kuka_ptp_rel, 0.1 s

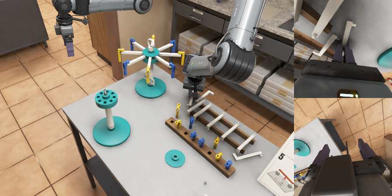R joints 29 -2 -3 75 -2 -98 6, 608 -210 1024, 9 0 -100, 0 -100 0, 94. L joints 42 36 -121 108 -30 -37 12, 99 117 817, -17 -20 -97, 76 -65 0, 11. Torso joints 697. Base. Camera 643 820 1594, -28 -68 -68, -92 39 0

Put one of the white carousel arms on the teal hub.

L: PTP_REL {A1 0.31, A2 0.35, A3 0.20, A4 1.00, A5 -0.68, A6 -0.41, A7 0.53}
L: GRIP(0.0)
